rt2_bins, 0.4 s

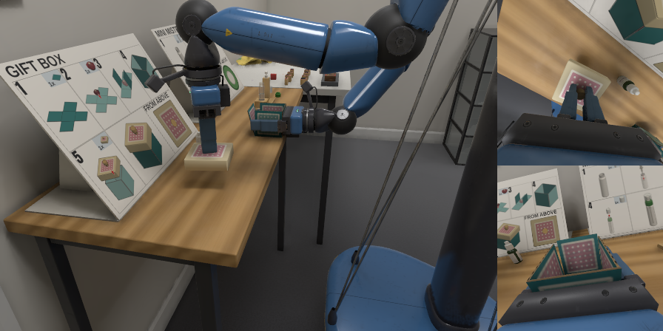R 474 -39 35, 100 2 -4, 2 -100 0, 80. L 509 257 84, 0 0 -100, 41 -91 0, 16. Base. Camera 276 847 354, 22 -86 -45, -97 -24 -2

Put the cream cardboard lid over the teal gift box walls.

0 128 128 128 128 128 128 40 102 104 145 128 130 122 255 128 128 128
